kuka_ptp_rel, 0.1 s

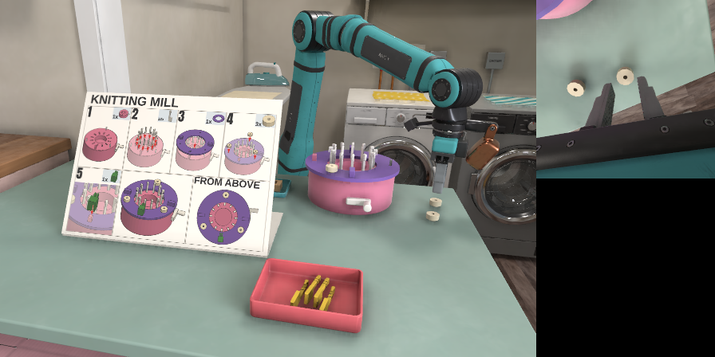R joints -41 5 101 0 74 -34, 549 420 54, 0 0 -100, -97 26 0, 32. Camera 1497 212 399, -92 -20 -35, -21 98 1

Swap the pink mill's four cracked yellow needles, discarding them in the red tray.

PTP_REL {A1 0.00, A2 0.06, A3 0.39, A4 -0.01, A5 -0.41, A6 0.22}
